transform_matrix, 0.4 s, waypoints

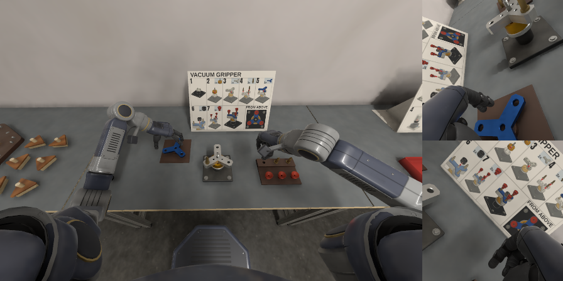R 408 -197 127, 1 -1 -100, 97 24 1, 16, tips 15 25 124, 15 69 125, 7 43 74, -10 40 66, -21 39 59. L 495 195 60, 0 0 -100, -26 96 0, 96, tips 15 10 124, 23 -103 125, 6 -103 126, -10 -40 66, -22 -39 60. Base. Head 0 52. Camera 108 -1 589, 61 0 -79, 0 -100 0
right matrix: -0.236 0.972 0.007 0.408 0.972 0.236 -0.007 -0.197 -0.008 0.005 -1.000 0.127; gripper: 0.016; thumb: 0.015 0.025 0.124; index: 0.015 0.069 0.125; middle: 0.007 0.043 0.074; ring: -0.010 0.040 0.066; little: -0.021 0.039 0.059
left matrix: -0.965 -0.263 -0.003 0.495 -0.263 0.965 0.002 0.195 0.002 0.003 -1.000 0.060; gripper: 0.096; thumb: 0.015 0.010 0.124; index: 0.023 -0.103 0.125; middle: 0.006 -0.103 0.126; ring: -0.010 -0.040 0.066; little: -0.022 -0.039 0.060
base: 0.000 0.000 0.000
head: 0.000 0.908

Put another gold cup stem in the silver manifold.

right matrix: -0.267 0.964 0.001 0.422 0.964 0.267 0.000 -0.298 0.000 0.001 -1.000 0.081; gripper: 0.015; middle: 0.006 0.043 0.074; ring: -0.010 0.040 0.065
left matrix: -0.965 -0.262 -0.002 0.495 -0.262 0.965 0.002 0.195 0.002 0.003 -1.000 0.061; thumb: 0.015 0.009 0.124; middle: 0.007 -0.104 0.126; little: -0.021 -0.039 0.060
